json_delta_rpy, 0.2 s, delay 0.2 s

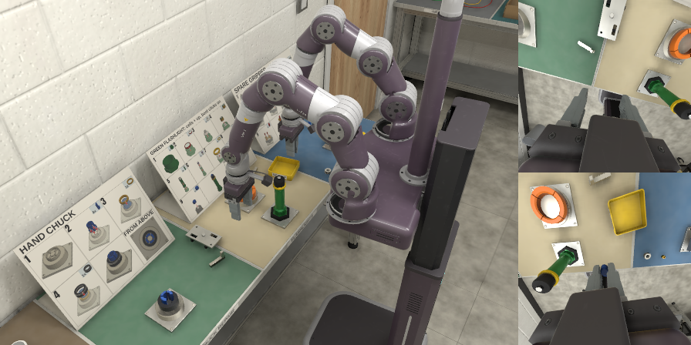R 385 -126 190, -1 -1 -100, 0 -100 1, 14. L 389 216 207, -1 -1 -100, 1 -100 1, 60. Base. Camera -197 1077 1221, 39 -66 -64, -88 -48 -5

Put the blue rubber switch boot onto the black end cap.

{"right": {"position": {"x": -5.2, "y": 43.1, "z": 12.1}, "grip": 0.10}, "left": {"position": {"x": -0.2, "y": 0.3, "z": -0.3}}}
